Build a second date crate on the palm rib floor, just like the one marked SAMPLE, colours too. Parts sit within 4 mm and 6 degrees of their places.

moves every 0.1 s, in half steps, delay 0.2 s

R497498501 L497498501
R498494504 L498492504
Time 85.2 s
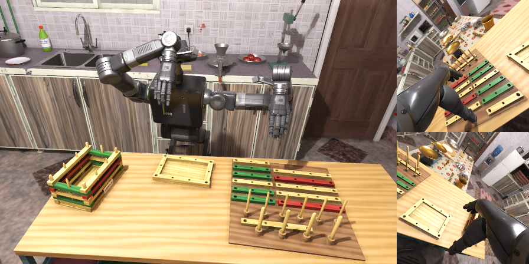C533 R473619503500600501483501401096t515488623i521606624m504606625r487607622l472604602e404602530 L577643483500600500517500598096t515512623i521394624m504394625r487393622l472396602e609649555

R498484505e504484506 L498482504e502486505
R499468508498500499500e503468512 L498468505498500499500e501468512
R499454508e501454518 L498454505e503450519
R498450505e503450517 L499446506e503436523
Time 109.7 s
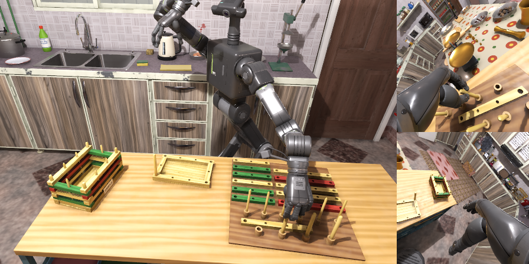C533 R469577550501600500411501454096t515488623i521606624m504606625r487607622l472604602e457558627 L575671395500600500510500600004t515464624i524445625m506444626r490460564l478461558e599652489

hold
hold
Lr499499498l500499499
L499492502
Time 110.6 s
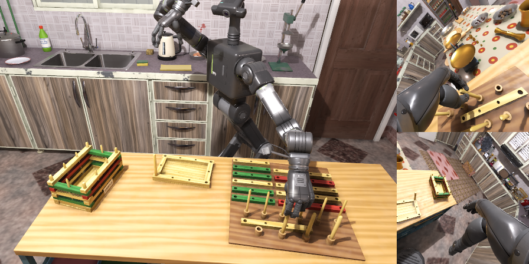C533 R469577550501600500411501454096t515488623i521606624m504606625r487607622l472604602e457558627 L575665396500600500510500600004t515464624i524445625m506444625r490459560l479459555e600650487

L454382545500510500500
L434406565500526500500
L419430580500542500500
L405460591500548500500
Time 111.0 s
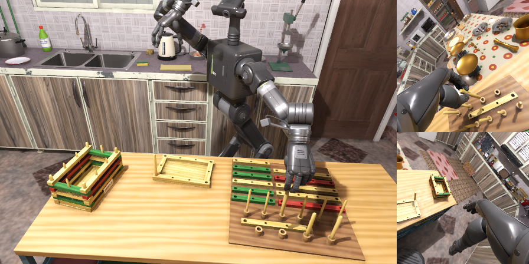C533 R469577550501600500411501454096t515488623i521606624m504606625r487607622l472604602e457558627 L570641400500600500513500599004t515464624i524445625m506444625r490459560l479459555e600639482

L400480598502546501500
L398494601502546501500e495510502
L397500603502544501500
L398502601502542501500
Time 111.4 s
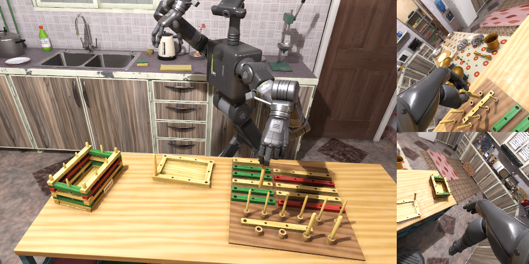C533 R469577550501600500411501454096t515488623i521606624m504606625r487607622l472604602e457558627 L552631418500600499541501591004t515464624i524445625m506444625r490459560l479459555e599638481

L399504600501544503500
L401516596501548503500
L407534592501548503500t501495498m500502499
L418562582502540501500
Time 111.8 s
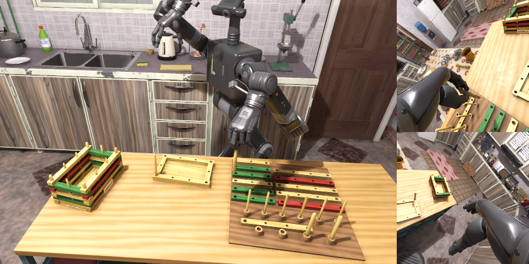C533 R469577550501600500411501454096t515488623i521606624m504606625r487607622l472604602e457558627 L532632438500600499566501575004t515464624i524445625m506444625r490459560l479459555e597639480

L430588570502528501500
L450610548501516503500
L469620530
L486600516
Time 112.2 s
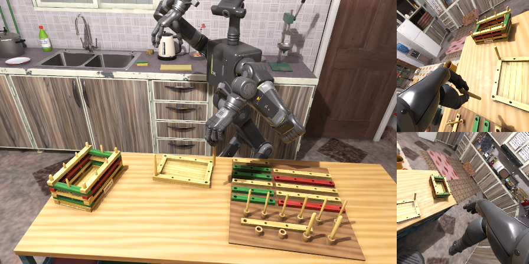C533 R469577550501600500411501454096t515488623i521606624m504606625r487607622l472604602e457558627 L516643454500600499584500555004t515464624i524445625m506444625r490459560l479459555e595643481

L495568507
L498534504
hold
hold
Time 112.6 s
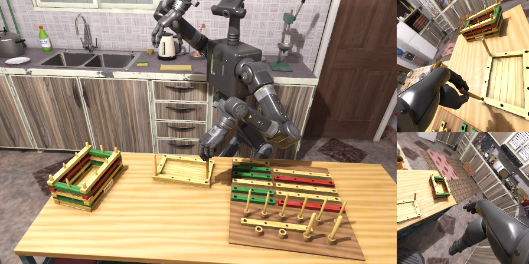C533 R469577550501600500411501454096t515488623i521606624m504606625r487607622l472604602e457558627 L512663458499600499585501552004t515464624i524445625m506444625r490459560l479459555e596656490

hold
hold
L499502502499500502500
L499504502498500504500
L499506502
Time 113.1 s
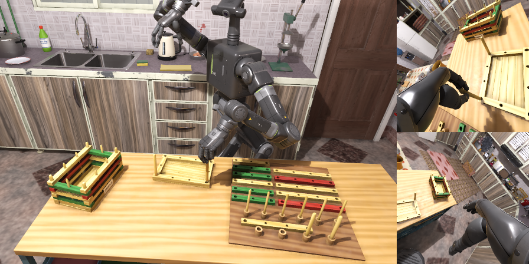C533 R469577550501600500411501454096t515488623i521606624m504606625r487607622l472604602e457558627 L511665458499600499585501552004t515464624i524445625m506444625r490459560l479459555e597657491

L499504502
hold
hold
hold
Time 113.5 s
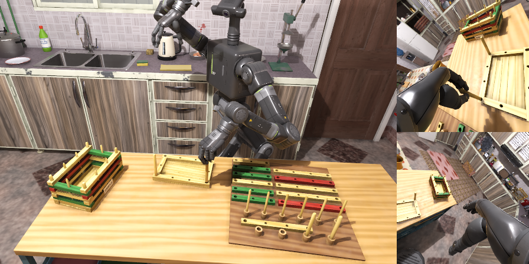C533 R469577550501600500411501454096t515488623i521606624m504606625r487607622l472604602e457558627 L511666458497600499585503552004t515464624i524445625m506444625r490459560l479459555e597658492

L498508504
L498516504
L500524504
L501524503
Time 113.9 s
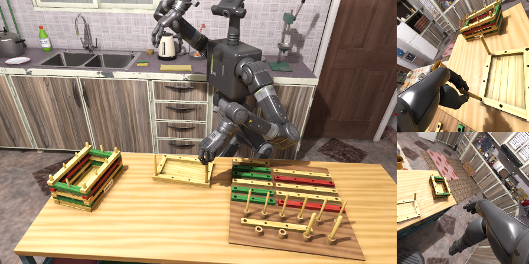C533 R469577550501600500411501454096t515488623i521606624m504606625r487607622l472604602e457558627 L511668458497600499585503552004t515464624i524445625m506444625r490459560l479459555e597659492

L499516502499500502500
hold
hold
Lt501497500i500501500
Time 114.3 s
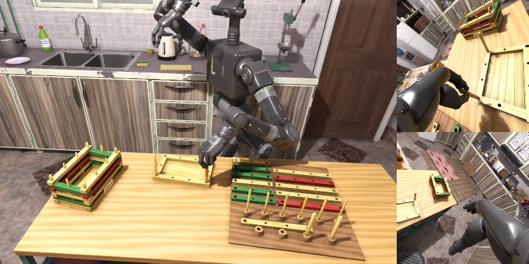C533 R469577550501600500411501454096t515488623i521606624m504606625r487607622l472604602e457558627 L511672458497600498585504552004t515464624i524445625m506444625r490459560l479459555e598661495

Lt500499500m500501500
Lt500501500i500499500m500499500
Lm500498500
Lt500502500i500498500m500498500
Lt500502500i500497500m500497500
Lt500506500i500492500m500493500r500500501l500500501
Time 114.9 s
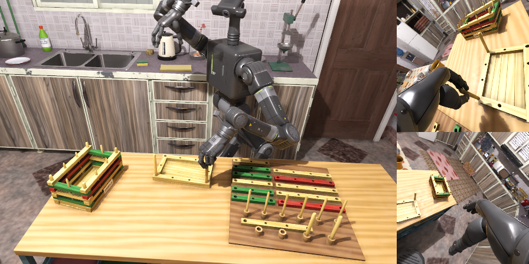C533 R469577550501600500411501454096t515488623i521606624m504606625r487607622l472604602e457558627 L511672458497600498585504552007t516465624i524444625m506442625r490459560l479459555e598661495

Lt500509500i500489500m500490500r500501503l500500502
Lt500507500i500491500r500502503
Lr500501503l500500502
hold
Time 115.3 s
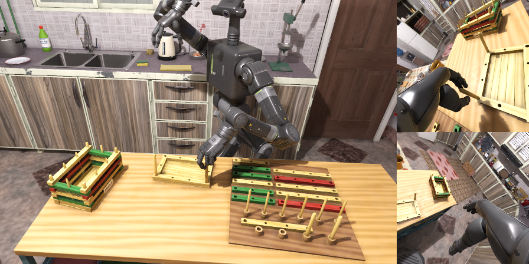C533 R469577550501600500411501454096t515488623i521606624m504606625r487607622l472604602e457558627 L511672458497600498585504552023t515473624i524435625m507434625r490459562l478459556e598661495

Lr500500502
L499496502r500500502l500501501
L499484502
L500468500
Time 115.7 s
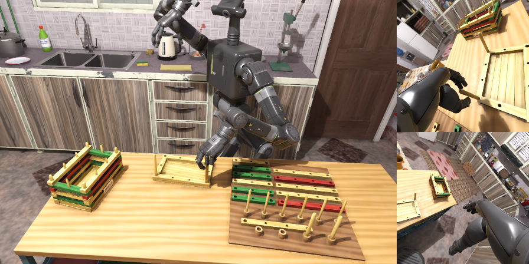C533 R469577550501600500411501454096t515488623i521606624m504606625r487607622l472604602e457558627 L511672458497600498585504552028t515475624i524432625m507431625r490460565l478459558e598661495

L510450493500498500500l501500501
L523442484500492500500
L553456460501480498500l501501501
L584476434503468499500
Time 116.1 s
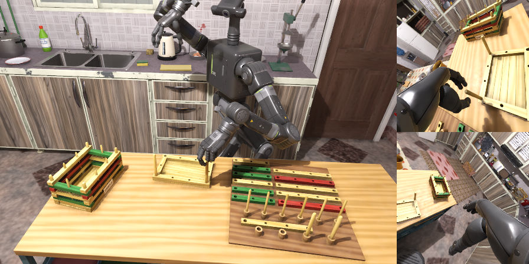C533 R469577550501600500411501454096t515488623i521606624m504606625r487607622l472604602e457558627 L513665457496600498585504553028t515475624i524432625m507431625r490460566l478460559e598659493

L604492419503462499500
L610496415501460498500
L608496414499460497500
L608496414501460498500
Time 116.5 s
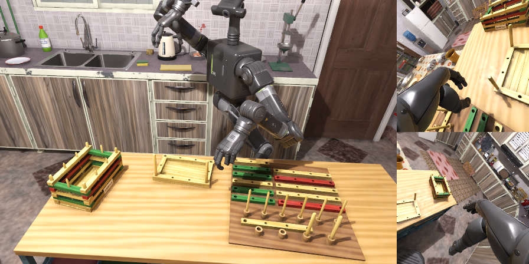C533 R469577550501600500411501454096t515488623i521606624m504606625r487607622l472604602e457558627 L530661444497600499571503570028t515475624i524432625m507431625r490460566l479461559e602658494

L607496416501460498500
L606496418501460498500
L606496418499462497500
L609496417499460497500
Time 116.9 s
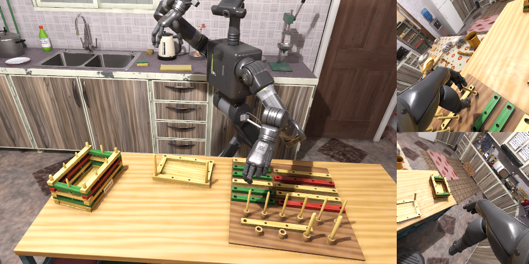C533 R469577550501600500411501454096t515488623i521606624m504606625r487607622l472604602e457558627 L552660426497600500549502587028t515475624i524432625m507431625r490460566l479461559e605658496

L610494415500460496500
L608494414500460496500e508460477
L608492414499460497500e506454472
L600496422499462497500e501456472
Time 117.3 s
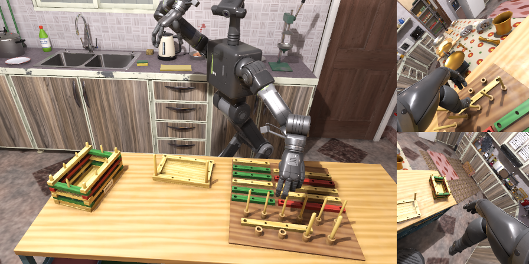C533 R469577550501600500411501454096t515488623i521606624m504606625r487607622l472604602e457558627 L574660409499600500524500597028t515475624i524432625m507431625r490460566l479461559e606654494

L580502439499470497500e497466477
L554506458499480497500e498476486
L527506479
L509502495499496497500
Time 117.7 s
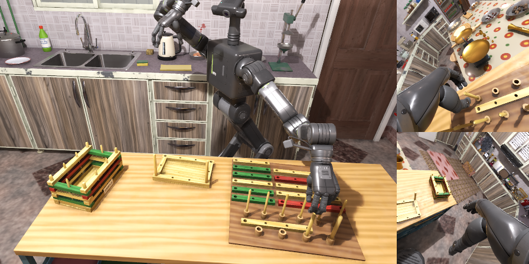C533 R469577550501600500411501454096t515488623i521606624m504606625r487607622l472604602e457558627 L593660394499600501501499600028t515475624i524432625m507431625r490460566l479461559e607645488

hold
hold
hold
L497510501
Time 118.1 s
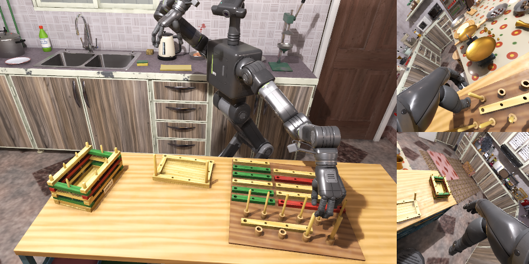C533 R469577550501600500411501454096t515488623i521606624m504606625r487607622l472604602e457558627 L595661393500600500498500600028t515475624i524432625m507431625r490460566l479461559e607644488

L499524502
L498532504
L498532504
L499530502
L499530502
